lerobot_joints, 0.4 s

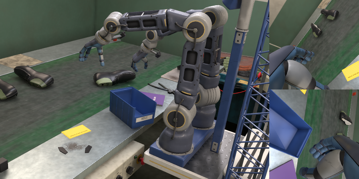R joints 26 -3 22 125 3 31 -56, 579 -176 267, 0 -48 -88, 74 59 -32, 35, tips 13 16 105, 18 63 105, 3 63 105, -10 64 102. L joints 9 -8 -6 110 12 42 -22, 603 208 390, 0 0 -100, -100 0 0, 81, tips 13 10 103, 18 -89 104, 3 -89 105, -11 -90 102. Torso joints 430. Camera -235 1283 854, 46 -80 -39, -84 -53 9
{"right_j1.pos": 26.5, "right_j2.pos": -3.1, "right_j3.pos": 21.7, "right_j4.pos": 125.1, "right_j5.pos": 3.1, "right_j6.pos": 31.2, "right_j7.pos": -55.6, "right_grip.pos": 43, "right_thumb_x.pos": 12.6, "right_thumb_y.pos": 15.7, "right_thumb_z.pos": 104.6, "right_index_x.pos": 17.7, "right_index_y.pos": 62.9, "right_index_z.pos": 104.9, "right_middle_x.pos": 3.3, "right_middle_y.pos": 62.8, "right_middle_z.pos": 105.5, "right_ring_x.pos": -10.5, "right_ring_y.pos": 63.9, "right_ring_z.pos": 102.4, "left_j1.pos": 9.2, "left_j2.pos": -7.8, "left_j3.pos": -6.1, "left_j4.pos": 110.1, "left_j5.pos": 12.5, "left_j6.pos": 42.4, "left_j7.pos": -22.1, "left_grip.pos": 100, "left_thumb_x.pos": 12.6, "left_thumb_y.pos": 10.3, "left_thumb_z.pos": 103.3, "left_index_x.pos": 17.8, "left_index_y.pos": -89.0, "left_index_z.pos": 104.3, "left_middle_x.pos": 3.4, "left_middle_y.pos": -89.5, "left_middle_z.pos": 105.3, "left_ring_x.pos": -10.6, "left_ring_y.pos": -90.1, "left_ring_z.pos": 102.1, "t1.pos": 430.0}

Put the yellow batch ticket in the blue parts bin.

{"right_j1.pos": 18.0, "right_j2.pos": 5.2, "right_j3.pos": 28.6, "right_j4.pos": 123.6, "right_j5.pos": -17.5, "right_j6.pos": 30.1, "right_j7.pos": -42.0, "right_grip.pos": 44, "right_thumb_x.pos": 13.1, "right_thumb_y.pos": 15.5, "right_thumb_z.pos": 104.3, "right_index_x.pos": 17.6, "right_index_y.pos": 63.3, "right_index_z.pos": 105.0, "right_middle_x.pos": 3.4, "right_middle_y.pos": 62.7, "right_middle_z.pos": 104.7, "right_ring_x.pos": -10.5, "right_ring_y.pos": 63.7, "right_ring_z.pos": 102.3, "left_j1.pos": 9.2, "left_j2.pos": -7.8, "left_j3.pos": -6.1, "left_j4.pos": 110.1, "left_j5.pos": 12.5, "left_j6.pos": 42.4, "left_j7.pos": -22.1, "left_grip.pos": 100, "left_thumb_x.pos": 12.6, "left_thumb_y.pos": 10.3, "left_thumb_z.pos": 103.3, "left_index_x.pos": 17.8, "left_index_y.pos": -89.0, "left_index_z.pos": 104.3, "left_middle_x.pos": 3.4, "left_middle_y.pos": -89.5, "left_middle_z.pos": 105.3, "left_ring_x.pos": -10.6, "left_ring_y.pos": -90.1, "left_ring_z.pos": 102.1, "t1.pos": 430.0}
